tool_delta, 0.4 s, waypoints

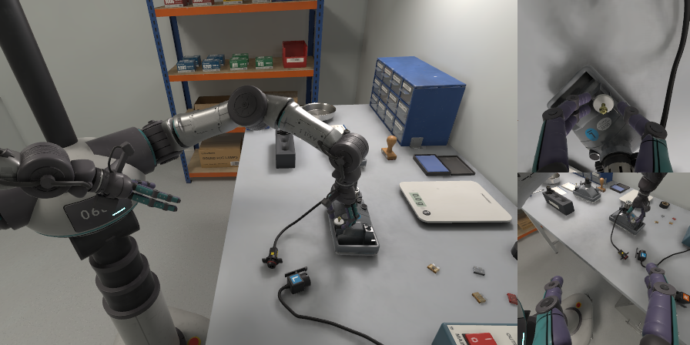R -186 305 416, 65 61 45, 65 -13 -75, 83, tips 0 -50 96, 8 49 97, -8 49 97. L 159 457 501, -1 100 0, -62 0 78, 27, tips 0 20 96, 8 -19 97, -8 -19 97. Camera 528, -3 54 84, 100 5 0

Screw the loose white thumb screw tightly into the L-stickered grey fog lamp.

R500500500 L502501500500500500495t500497500i500504500m500503500
